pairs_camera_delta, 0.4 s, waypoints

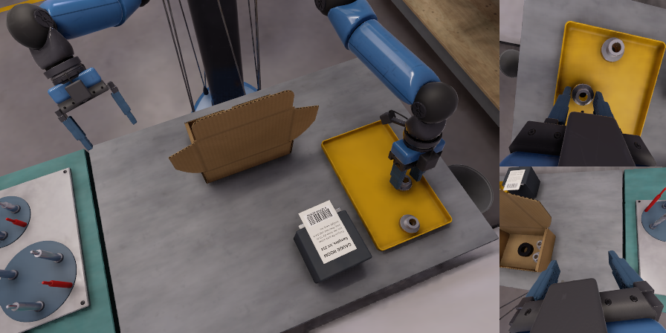R -300 -77 655, 41 78 47, -81 55 -21, 94. L 374 28 732, 15 65 74, -93 34 -11, 44. Base. Camera 724, -4 -41 -91

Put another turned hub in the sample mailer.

R: position x=+0 y=+0 z=+0 | L: position x=+0 y=+0 z=+0 rotation rx=-0.2 ry=+0.0 rz=-0.2 grip=-39 | base forward=+0 left=+0 turn_left=+0.0
